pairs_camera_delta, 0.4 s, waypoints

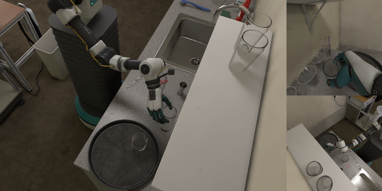R 111 83 970, 56 61 56, -35 79 -51, 57, tips 15 10 124, 21 82 125, 3 81 125, -13 76 122, -28 77 110. Camera 1079, 5 -53 -85

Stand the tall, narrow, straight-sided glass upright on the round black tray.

position x=-110 y=+44 z=-92 rotation rx=-0.4 ry=+8.0 rz=+12.7 grip=-15 thumb thumb_x=+1 thumb_y=+19 thumb_z=-2 index index_x=-1 index_y=-12 index_z=-2 middle middle_x=+0 middle_y=-9 middle_z=-2 ring ring_x=+0 ring_y=+1 ring_z=+0 little little_x=+0 little_y=+0 little_z=+0
